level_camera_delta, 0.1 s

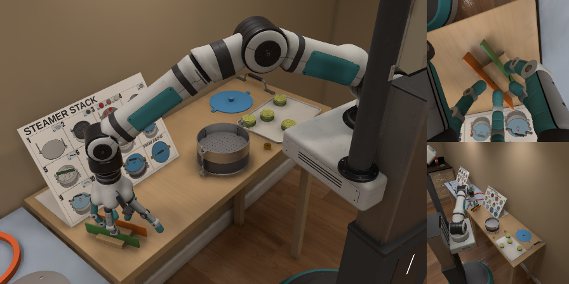R -256 809 787, 1 100 1, -93 0 37, 97, tips 0 -119 127, 27 -9 150, 15 21 147, -15 20 147, -25 -8 150. Base. Camera 1763, -1 58 81, 100 2 0

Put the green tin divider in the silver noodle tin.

R494511494500500501499t500500500i493502498m500500500r500500500l507502498 B500500500
